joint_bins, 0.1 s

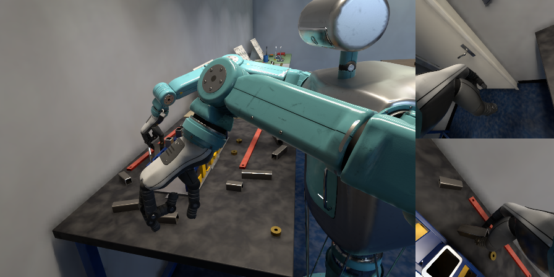R joints 118 38 -119 70 -95 63 -133, 657 -328 72, -21 -5 -98, 95 -25 -19, 10, tips 15 29 124, 15 65 125, 6 45 63. L joints 133 61 -100 116 -104 89 -106, 520 301 222, 0 0 -100, -94 -35 0, 28, tips 15 -17 125, 15 -76 126, 6 -44 74. Torso joints 229. Base. Camera 452 647 502, 0 -92 -39, -100 3 -8

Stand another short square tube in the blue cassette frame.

128 128 128 128 128 129 128 0 128 128 128 128 128 128 128 128 128 128 128 128 128 128 128 128 75 128 128 128 128 128 128 128 128 128 128 128 128 128
